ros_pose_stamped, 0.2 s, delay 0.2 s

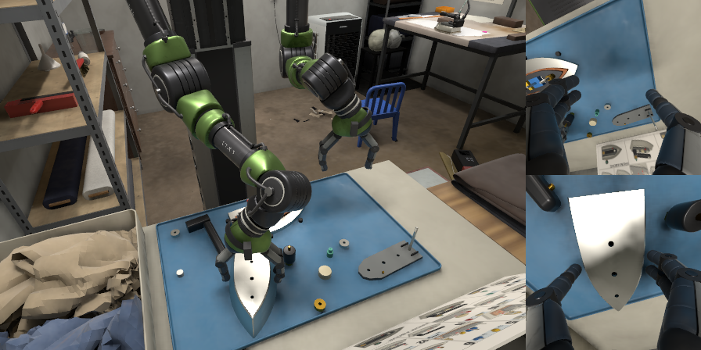R 561 -113 845, 0 0 -100, 32 95 0, 92, tips 0 -55 146, 12 54 147, -12 55 147. L 418 199 955, 0 0 -100, 43 90 0, 93, tips 0 56 145, 12 -55 146, -12 -54 146. Base. Camera 975 -220 1419, -76 26 -59, 36 93 -4
right_pose: {position: {x: 0.5607, y: -0.1129, z: 0.8452}, orientation: {x: 0.163, y: 0.987, z: -0.001, w: 0.002}}
right_gripper: {position: 0.0925}
right_thumb: {thumb_x: 0.0000, thumb_y: -0.0551, thumb_z: 0.1457}
right_index: {index_x: 0.0115, index_y: 0.0544, index_z: 0.1469}
right_middle: {middle_x: -0.0115, middle_y: 0.0546, middle_z: 0.1467}
left_pose: {position: {x: 0.4178, y: 0.1992, z: 0.9554}, orientation: {x: 0.220, y: 0.975, z: -0.001, w: 0.001}}
left_gripper: {position: 0.0933}
left_thumb: {thumb_x: 0.0000, thumb_y: 0.0559, thumb_z: 0.1451}
left_index: {index_x: 0.0115, index_y: -0.0548, index_z: 0.1463}
left_middle: {middle_x: -0.0115, middle_y: -0.0541, middle_z: 0.1464}
base: {forward: 0.0000, left: 0.0000, turn_left: 0.000}

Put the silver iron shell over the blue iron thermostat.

right_pose: {position: {x: 0.5607, y: -0.1129, z: 0.8454}, orientation: {x: 0.163, y: 0.987, z: -0.001, w: 0.002}}
right_gripper: {position: 0.0620}
right_thumb: {thumb_x: 0.0000, thumb_y: -0.0288, thumb_z: 0.1437}
right_index: {index_x: 0.0115, index_y: 0.0343, index_z: 0.1464}
right_middle: {middle_x: -0.0115, middle_y: 0.0335, middle_z: 0.1463}
left_pose: {position: {x: 0.4179, y: 0.1993, z: 0.9553}, orientation: {x: 0.220, y: 0.975, z: -0.001, w: 0.001}}
left_gripper: {position: 0.0936}
left_thumb: {thumb_x: 0.0000, thumb_y: 0.0562, thumb_z: 0.1450}
left_index: {index_x: 0.0115, index_y: -0.0549, index_z: 0.1462}
left_middle: {middle_x: -0.0115, middle_y: -0.0541, middle_z: 0.1463}
base: {forward: 0.0000, left: -0.0001, turn_left: 0.000}
